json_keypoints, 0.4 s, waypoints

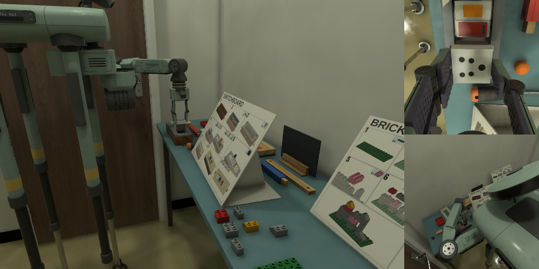R 494 119 880, 0 0 -100, 100 0 0, 44. Base. Camera 244 -1013 1184, 29 90 -32, 95 -31 -1
{"arm": {"points": [493.1, 119.0, 1000.1, 461.6, 118.4, 879.9, 525.7, 118.7, 880.3]}, "base": [0.0, 0.0, 0.000]}

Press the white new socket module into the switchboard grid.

{"arm": {"points": [494.8, 118.0, 968.3, 470.4, 117.4, 848.2, 520.4, 117.6, 848.5]}, "base": [0.0, -0.1, 0.000]}
